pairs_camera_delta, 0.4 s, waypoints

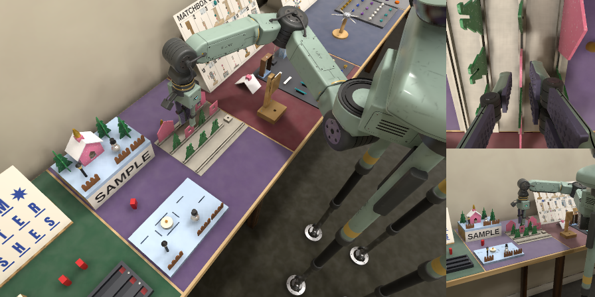R -111 -94 964, 0 58 82, -79 -50 35, 20. Base. Camera 827, 0 -58 -82

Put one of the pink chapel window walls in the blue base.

position x=-2 y=+24 z=+34 rotation rx=+0.0 ry=+0.0 rz=+0.1 | base forward=+0 left=+0 turn_left=+0.0
